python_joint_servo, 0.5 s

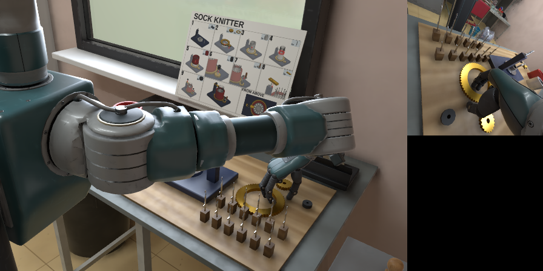R joints 89 44 -121 55 -40 84 52, 533 -302 23, 0 0 -100, -59 81 0, 38, tips 15 21 124, 24 74 125, 6 74 125, -10 40 66, -21 39 59. Torso joints 705. Base. Camera -275 -455 636, 79 38 -48, 45 -89 4
arm.servo_j([1.546, 0.774, -2.114, 0.968, -0.691, 1.474, 0.899])
arm.gripper.move(0.038)
arm.move_thumb(0.015, 0.021, 0.124)
arm.move_index(0.024, 0.074, 0.125)
arm.move_middle(0.006, 0.074, 0.125)
arm.move_ring(-0.010, 0.040, 0.066)
arm.move_little(-0.021, 0.039, 0.059)
torso.move(0.705)
base.move(0.000, 0.000, 0.000)

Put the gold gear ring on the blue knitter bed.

arm.gripper.move(0.029)
arm.move_thumb(0.015, 0.026, 0.124)
arm.move_index(0.024, 0.070, 0.125)
arm.move_middle(0.006, 0.070, 0.125)
